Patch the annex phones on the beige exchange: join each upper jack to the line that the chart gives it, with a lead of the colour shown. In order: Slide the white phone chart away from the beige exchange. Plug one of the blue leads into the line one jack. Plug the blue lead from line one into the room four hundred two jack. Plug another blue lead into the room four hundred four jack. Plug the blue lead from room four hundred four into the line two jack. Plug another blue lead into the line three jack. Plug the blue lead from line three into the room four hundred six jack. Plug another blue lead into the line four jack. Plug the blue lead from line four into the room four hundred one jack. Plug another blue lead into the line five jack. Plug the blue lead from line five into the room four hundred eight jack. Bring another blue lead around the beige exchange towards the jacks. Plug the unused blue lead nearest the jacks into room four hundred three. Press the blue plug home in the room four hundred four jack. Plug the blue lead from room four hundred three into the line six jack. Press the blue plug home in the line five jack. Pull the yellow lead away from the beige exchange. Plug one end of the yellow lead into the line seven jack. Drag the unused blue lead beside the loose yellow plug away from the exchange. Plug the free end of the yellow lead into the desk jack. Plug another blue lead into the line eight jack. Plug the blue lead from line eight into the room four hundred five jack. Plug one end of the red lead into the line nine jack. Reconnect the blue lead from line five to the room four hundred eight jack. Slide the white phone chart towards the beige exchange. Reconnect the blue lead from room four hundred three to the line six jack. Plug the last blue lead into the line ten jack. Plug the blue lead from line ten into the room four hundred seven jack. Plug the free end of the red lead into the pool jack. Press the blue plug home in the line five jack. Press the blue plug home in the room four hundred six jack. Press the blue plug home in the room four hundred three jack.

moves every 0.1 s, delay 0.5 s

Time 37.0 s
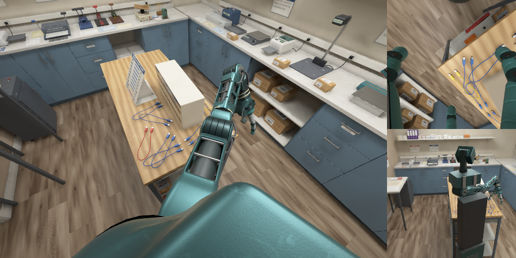C553 R552642366500600500422500562148t500416653i573542653m427542653e518593315 E449552

hold
E508499
E529497
E560494
E593491
E623489
E645487
E657485
E657485
E647486
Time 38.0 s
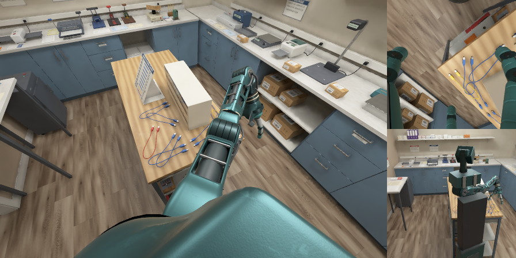C553 R565642360500600500428500569148t500416653i573542653m427542653e526593313 E455552

E626488
E597491
E562494
hold
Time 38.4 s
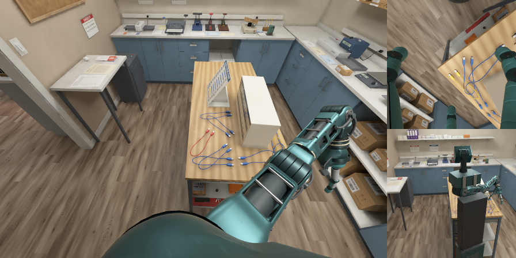C550 R624643308500600500475500597148t500416653i573542653m427542653e566595288 E486549

hold
hold
hold
hold
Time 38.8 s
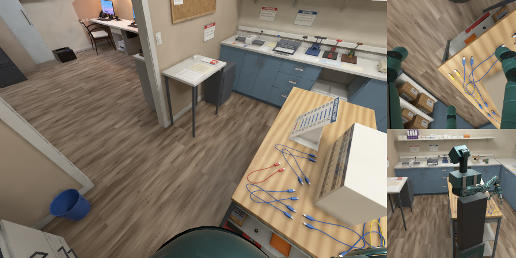C546 R648644230500600500531500595148t500416653i573542653m427542653e588596244 E519546

hold
hold
B500500504
B500500514
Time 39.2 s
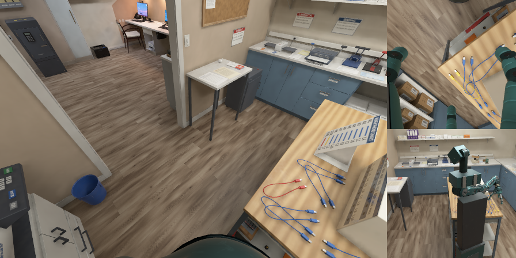C546 R647644214500600500541500591148t500416653i573542653m427542653e589596234 E525545

B500500527
R500500502 B500500539
B500500550
B500500559
B500500567
R499499501 B500500573
